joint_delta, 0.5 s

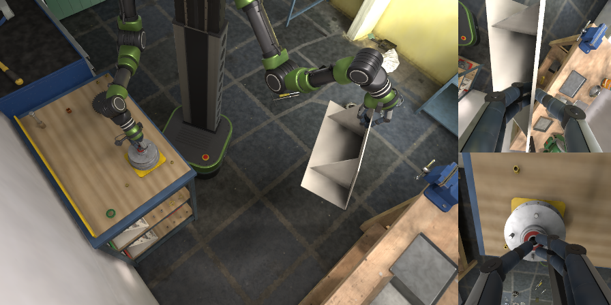R joints -15 8 86 37 -71 120, 528 -29 988, 1 5 -100, -34 -94 -5, 2, tips 0 -11 145, 12 10 147, -12 8 146. L joints 60 41 103 -20 -94 -165, 340 782 1379, 2 22 -97, 7 97 23, 0, tips 0 6 145, 12 -8 146, -12 -8 146. Torso joints 844. Base. Camera 1005 461 2176, -44 -9 -89, -33 94 7

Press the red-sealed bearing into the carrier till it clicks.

R497499493499512495504t500500499i500500500m500509504 L500502500500499500500t500478487i500520489m500522488 B500500500
